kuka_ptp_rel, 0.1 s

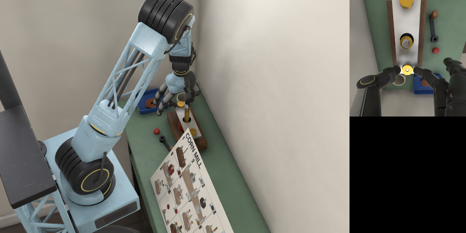R joints -6 35 28 120 -31 32 -109, 544 277 123, 0 1 -100, -97 25 0, 31, tips 0 -30 174, 30 98 175, 0 25 177, -30 98 174. Torso joints 543. Camera -52 -772 1482, 30 56 -77, 88 -48 -1

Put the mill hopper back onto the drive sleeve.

PTP_REL {A1 -0.17, A2 0.54, A3 0.44, A4 -1.53, A5 0.21, A6 1.28, A7 -0.59}
GRIP(54.6)
SET_thumb({thumb_x 0.0, thumb_y -4.1, thumb_z 0.0})
SET_index({index_x 0.0, index_y 4.7, index_z -2.6})
SET_middle({middle_x 0.0, middle_y 4.0, middle_z 0.0})
SET_ring({ring_x 0.0, ring_y 2.7, ring_z -2.6})
